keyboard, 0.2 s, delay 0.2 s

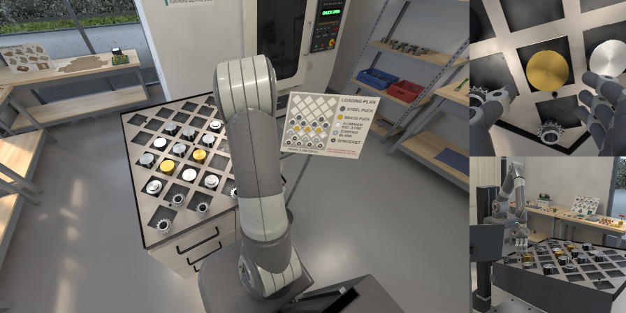R 58 705 592, -5 99 10, 57 -6 82, 95, tips 0 -60 176, 30 58 178, 0 58 178, -30 58 178. Base. Head -27 48. Camera 798, 0 74 67, 100 0 0

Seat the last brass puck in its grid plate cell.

> a2 f1 w1
